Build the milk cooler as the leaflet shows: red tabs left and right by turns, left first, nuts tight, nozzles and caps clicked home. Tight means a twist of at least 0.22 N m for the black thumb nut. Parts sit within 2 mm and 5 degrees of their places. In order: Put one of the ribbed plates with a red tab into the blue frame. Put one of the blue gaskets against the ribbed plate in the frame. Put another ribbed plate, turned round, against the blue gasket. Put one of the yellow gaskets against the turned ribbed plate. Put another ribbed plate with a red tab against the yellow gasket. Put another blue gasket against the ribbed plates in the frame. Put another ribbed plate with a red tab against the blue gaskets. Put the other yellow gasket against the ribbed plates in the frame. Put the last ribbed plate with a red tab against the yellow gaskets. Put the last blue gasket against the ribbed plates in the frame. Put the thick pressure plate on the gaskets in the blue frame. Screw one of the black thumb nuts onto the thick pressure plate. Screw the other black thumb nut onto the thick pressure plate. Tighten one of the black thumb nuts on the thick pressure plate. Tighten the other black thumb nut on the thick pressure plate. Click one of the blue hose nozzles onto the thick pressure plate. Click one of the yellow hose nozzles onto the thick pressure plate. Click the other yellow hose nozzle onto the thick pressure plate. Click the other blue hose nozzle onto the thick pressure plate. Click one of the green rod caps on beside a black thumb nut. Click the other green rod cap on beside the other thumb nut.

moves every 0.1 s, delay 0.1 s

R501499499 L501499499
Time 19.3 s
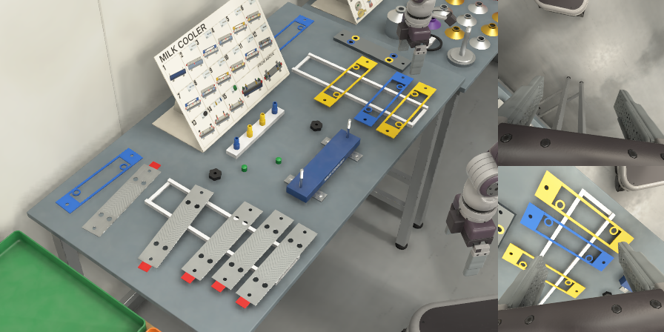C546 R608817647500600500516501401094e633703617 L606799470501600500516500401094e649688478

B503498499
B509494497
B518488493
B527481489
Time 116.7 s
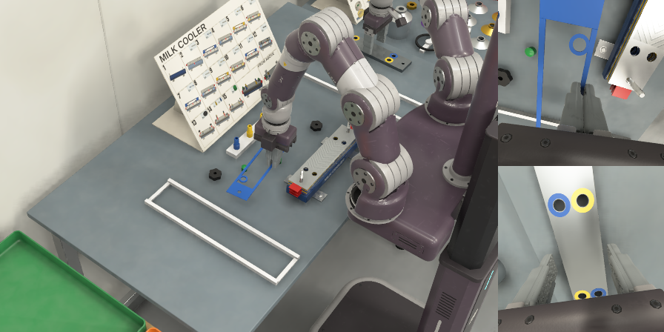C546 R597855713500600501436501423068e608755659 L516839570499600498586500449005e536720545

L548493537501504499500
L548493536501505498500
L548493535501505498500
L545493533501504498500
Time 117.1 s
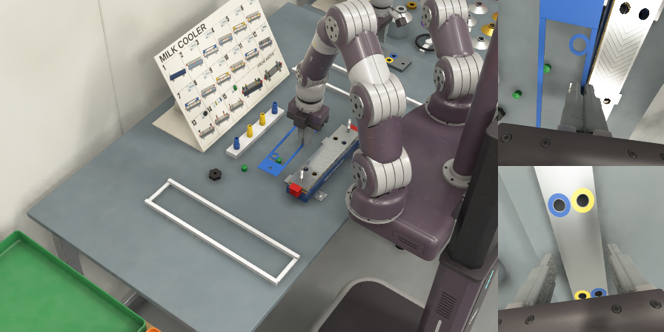C546 R597855713500600501436501423068e608755659 L537836586499600499583500444005e549719553

L540494530501503499500
L529496522501503499500
L519497514
L509497507
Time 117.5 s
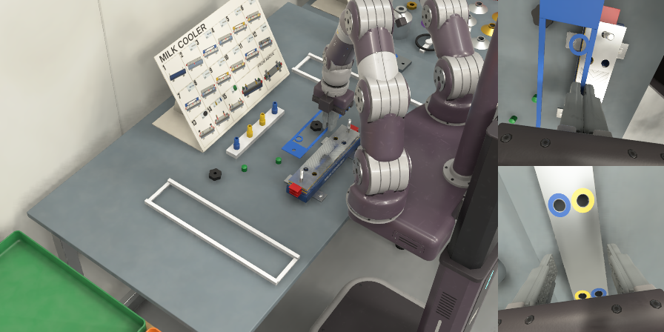C546 R597855713500600501436501423068e608755659 L551835598499600499580500440005e559720558

L503499501
hold
hold
hold
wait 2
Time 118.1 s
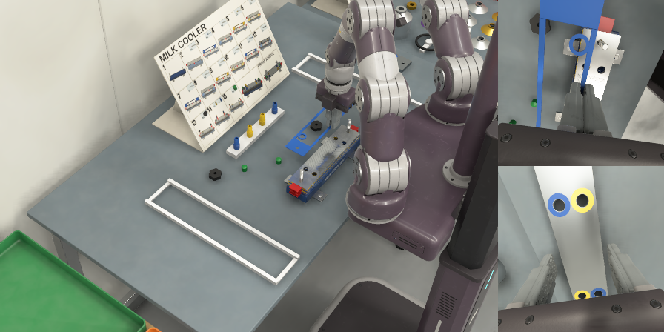C546 R597855713500600501436501423068e608755659 L553834599500600499580500440005e560720559

L499499498
hold
L500499498
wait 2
L502500488
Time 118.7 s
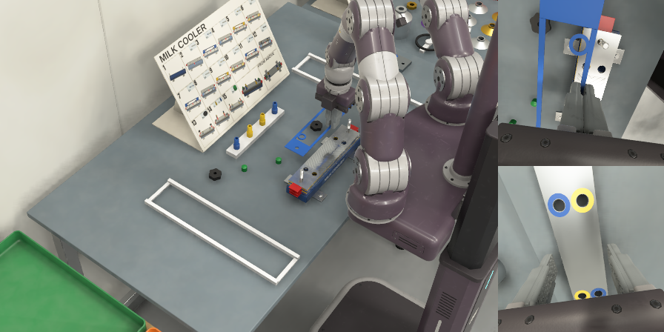C546 R597855713500600501436501423068e608755659 L553834599500600499580500440005e560720559

L504500477
L505500472
L506501472
L505501477
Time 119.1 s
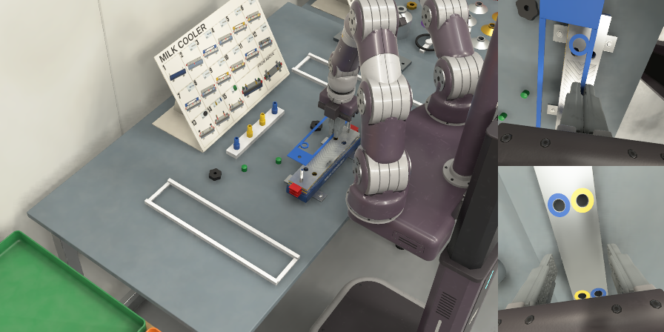C546 R597855713500600501436501423068e608755659 L554835590500600500580500440005e561718555

L503502483
L502506490
L501511495
L500516498
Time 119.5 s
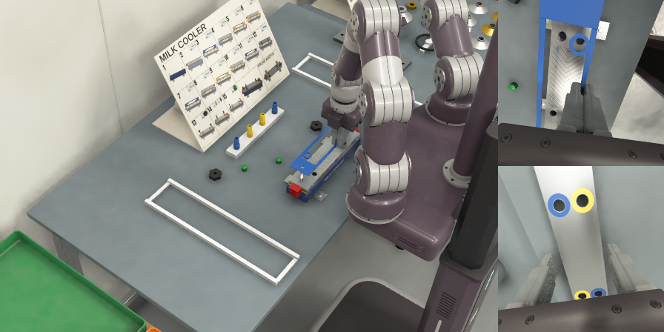C546 R597855713500600501436501423068e608755659 L556837584500600499580500440005e561717552

L500519498
L500520498
L500517499
L500509499
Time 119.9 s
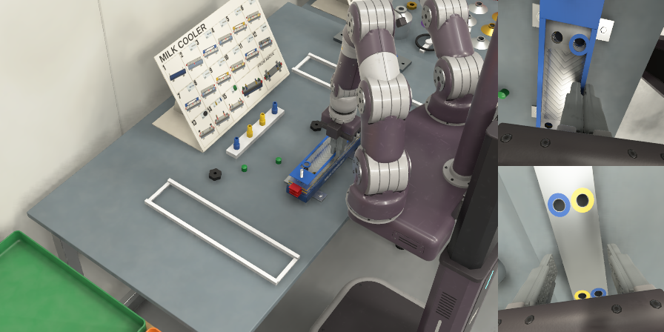C546 R597855713500600501436501423068e608755659 L556846583500600499580500440005e560722559

hold
L501500498
hold
hold
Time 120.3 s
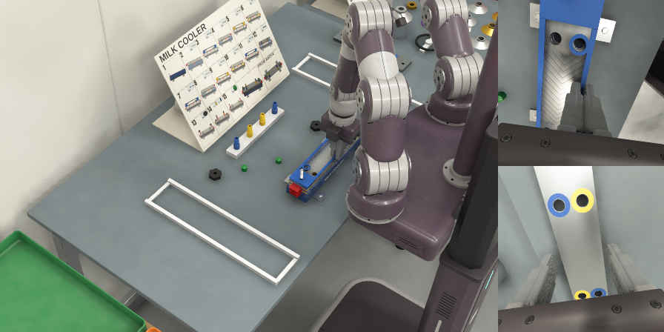C546 R597855713500600501436501423068e608755659 L556847583500600500580500440005e560724560

R500504498 L500502499
R500508498 L500505499
R500509498 L500504499
R500508499 L500501499500501500510
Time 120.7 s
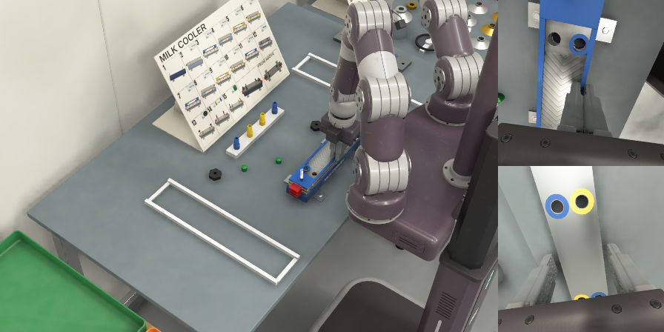C546 R597858713500600501436501423068e608757660 L556849583500600499580500440005e560725561

R501505499 L500499499500501500506
hold
hold
R500498498500500500481 L500498498
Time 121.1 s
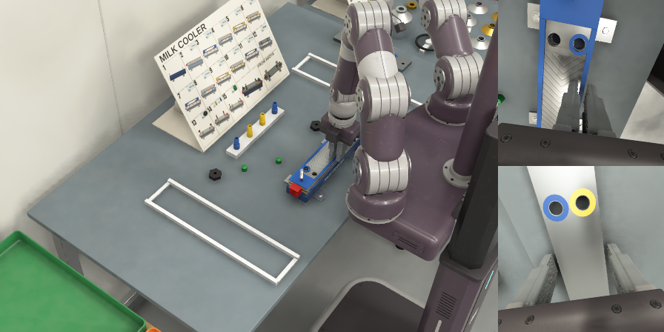C546 R597860713500600501436501423068e608759660 L556849584500600499579500439011e560725562

L496490498
R500497499 L489482498501502500500
R500488498 L472486496500505500500
R498478495500498500500 L454495495500508500537
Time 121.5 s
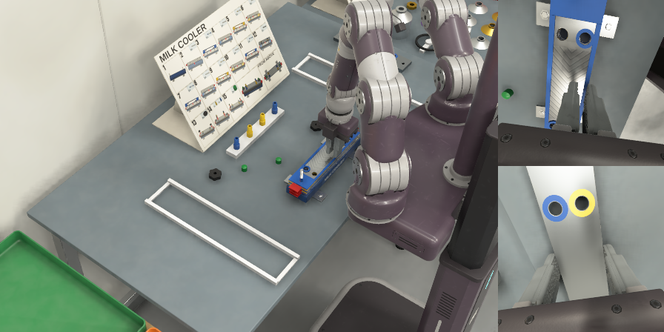C546 R597860713500600500436500423058e608758660 L552844583500600500578500437011e559722558

R492474482500493500500 L443500494500510501500
R487474466500488500500 L439501493500511501500
R484478453500484500500 L439502493499512501500
R482483447499481500500 L440502493499512501500
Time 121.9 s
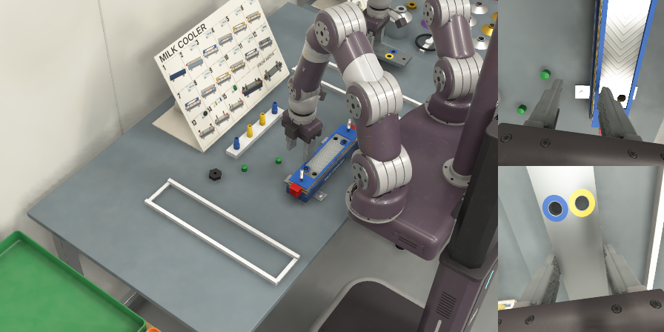C546 R593850703500600501446501416058e606747655 L528844581501600500568499426048e545723555

R481487446499481500500 L440503493500511501500
R481487446499481500500 L439505494500511501500
R481487446499481500500 L439506494500511502500
R480487446499481500500 L440505493500511502500
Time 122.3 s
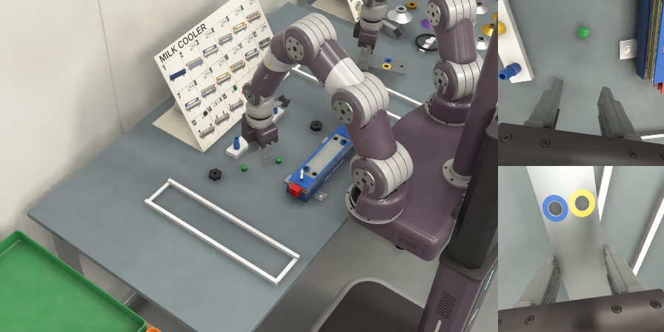C546 R584845680500600501473501404058e602734642 L501846579502600499554499416048e529729553

R480487446499481500500 L444505494500510501500
R481487445499480500500 L450506494500509501500
R481487446499480500500 L464508496500507502500
R481487446499481500500 L480509497500504502500
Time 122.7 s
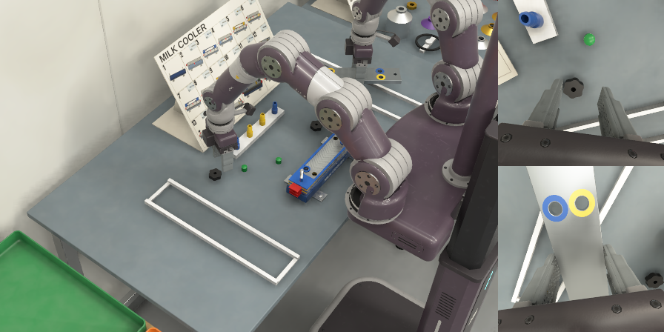C546 R575841657500600501502501400058e597725628 L479849577501600499541499409048e516737550

R481487446499481501500 L491506499500502501500
R482487446499481501500 L498502499
R481487447499480500500
R481488446499480500500
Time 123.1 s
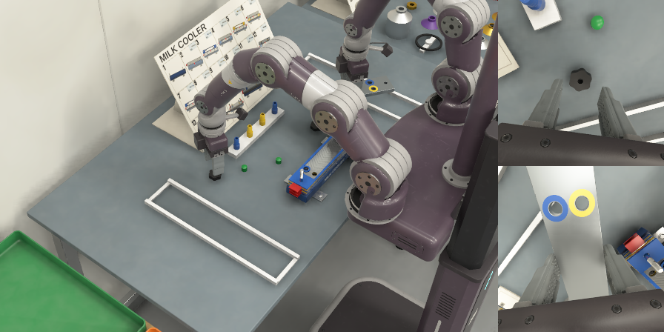C546 R567836634499600501531501405058e594719614 L475851577501600499539499408048e513741550

R481490446499481501500
R480493446499481501500
R480496446499480500500
R480497447498480500500
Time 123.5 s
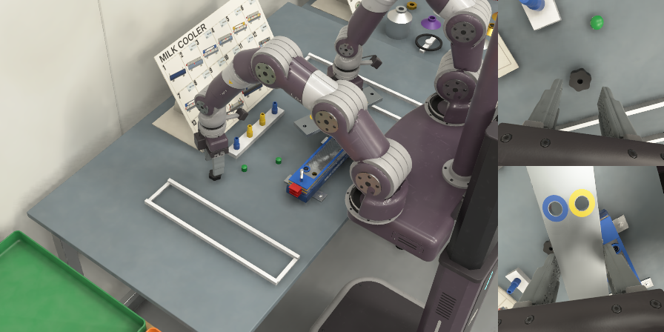C546 R558833611500600501558501418058e591715600 L475851577500600499539499408048e513741550

R482498451498482501500
R485499456499485501500
R489499467499488500500
R493499478499492500500
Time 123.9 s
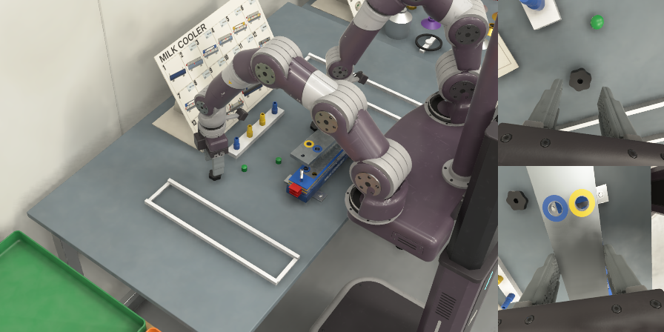C546 R550833591499600501576501435058e587716589 L475851576500600499539499408048e513741550

R496498490
R499498497
hold
hold
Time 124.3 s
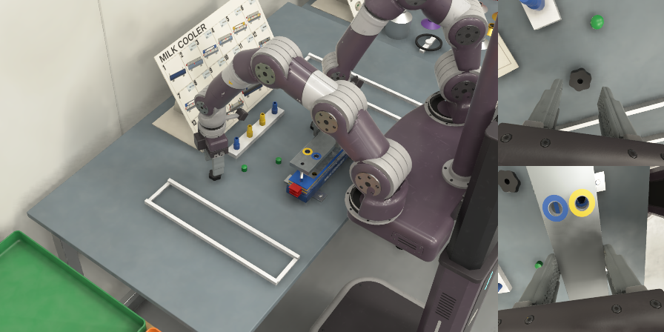C546 R549833587499600500579501439058e586717587 L475851577500600499539499408048e513741550

hold
hold
R501498500
L502498501
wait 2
R501498500
